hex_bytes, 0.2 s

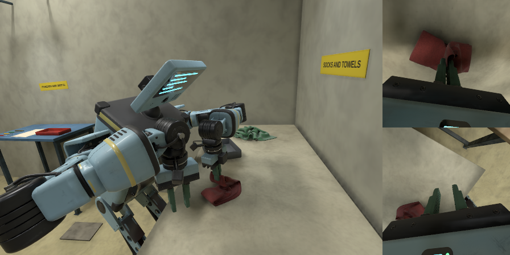R -62 345 446, 0 100 0, -92 0 -38, 28. L 70 412 683, 8 99 9, 63 -13 76, 4. Base. Camera 1326, -3 28 96, 100 9 0

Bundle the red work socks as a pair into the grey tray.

800800800800800800BE77E56F88F57D77FF8AEF2F800800800
